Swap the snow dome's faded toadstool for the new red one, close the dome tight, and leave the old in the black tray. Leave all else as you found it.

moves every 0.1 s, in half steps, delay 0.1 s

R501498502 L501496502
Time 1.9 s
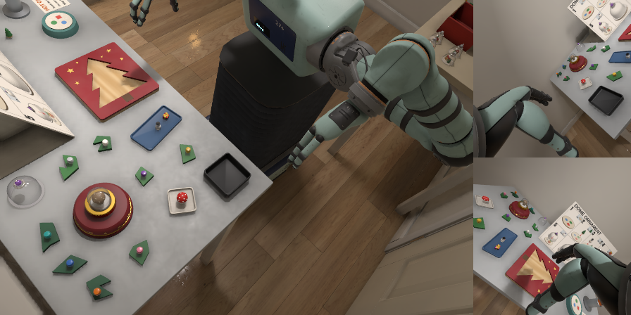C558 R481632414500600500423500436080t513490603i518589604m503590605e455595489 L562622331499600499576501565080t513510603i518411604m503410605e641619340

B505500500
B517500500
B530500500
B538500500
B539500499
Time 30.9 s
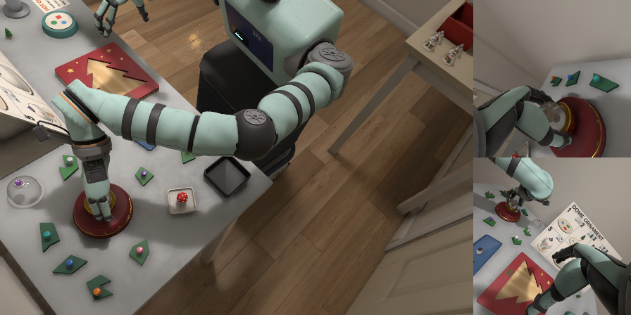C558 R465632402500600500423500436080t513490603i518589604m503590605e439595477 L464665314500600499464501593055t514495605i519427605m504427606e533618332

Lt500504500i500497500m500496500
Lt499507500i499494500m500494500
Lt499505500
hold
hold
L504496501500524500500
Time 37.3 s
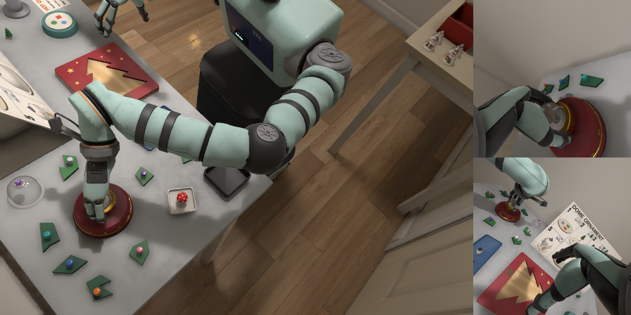C558 R465632402500600500423500436080t513490603i518589604m503590605e439595477 L464665314501600499477501597051t514493604i518429605m503429605e534619330

L503492503500484500500i499514499
Lt501479498
Lt502478497i499515498m500509498
L503496503t502476496i499516497m500510498
hold
Li499516498
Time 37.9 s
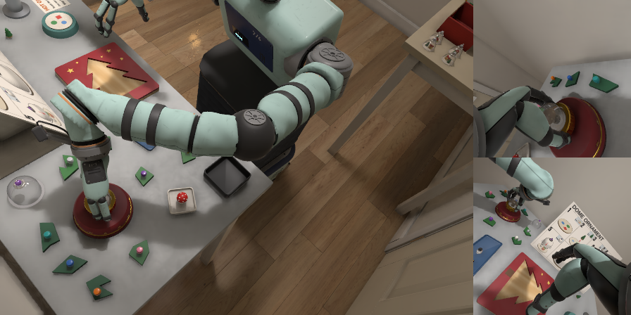C558 R465632402500600500423500436080t513490603i518589604m503590605e439595477 L464665314500600499465501594051t513493605i518430605m504429605e532618332

hold
hold
L503496503
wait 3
Lt501486499i499510499m500506499
Lt500498500i500502500m500501500
Lt500501500i500499500m500499500
Lt500501500i500499500m500499500
Lt500502500i500498500m500498500
Lt500502500i500498500m500498500
Lt500507500i500493500m500493500
hold
Lt499504500m500496500
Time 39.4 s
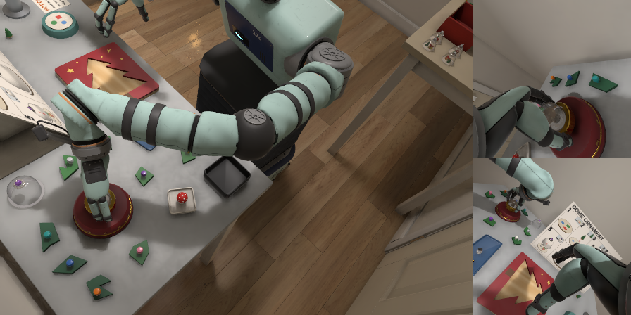C558 R465632402500600500423500436080t513490603i518589604m503590605e439595477 L464665314500600499465501594064t514499605i518422605m503423605e532618332

Li499499500
L504496501500512500500
L504494501500542500500
L504494501500566500500
L504496501500572500500
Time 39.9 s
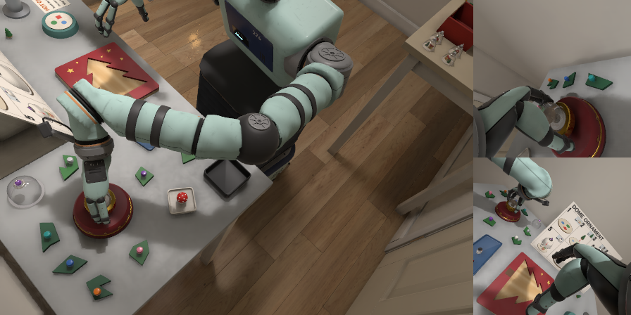C558 R465632402500600500423500436080t513490603i518589604m503590605e439595477 L464665314501600499486501599068t513501605i517420605m503420605e539621326

L504498501500574502500
L502498500501574502500
L502496500502574500500
L504498501500576500500
L504498501500576500500
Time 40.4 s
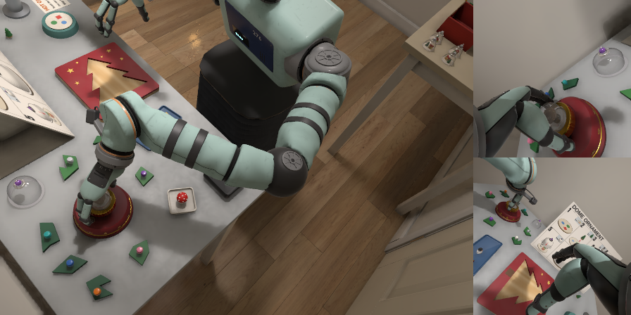C558 R465632402500600500423500436080t513490603i518589604m503590605e439595477 L465665315500600499548501588068t513501605i517420605m503420605e551628319

L502498500502574500500
L501498502502574500500
L502498500502574500500
L500498500502576500500
L500498500502576500500
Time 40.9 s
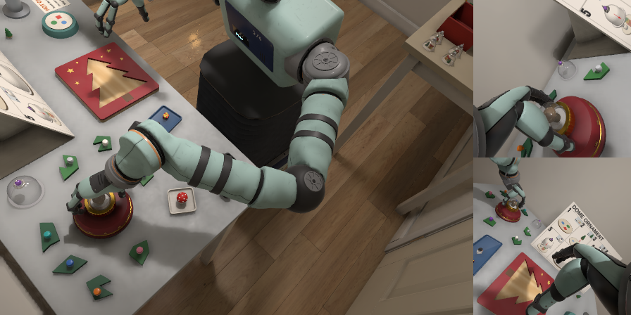C558 R466632402500600500423500436080t513490603i518589604m503590605e439595477 L466665314500600499597501526068t513501605i517420605m503420605e561636315

L501498502502574500500
L501498502500574500500
L501496502500574500500
L501498502500576500500
L501498502500564502500
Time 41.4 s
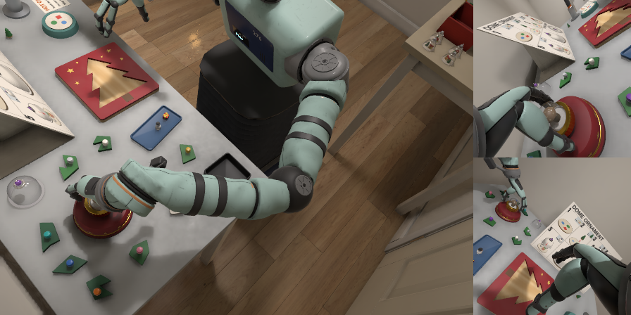C558 R466632402500600500423500436080t513490603i518589604m503590605e439595477 L467665314499600500593501462068t513501605i517420605m503420605e555639317

L501498502500534500500
hold
hold
Lt500499500i500502500m500501500
Lt500493500i500508500m500507500
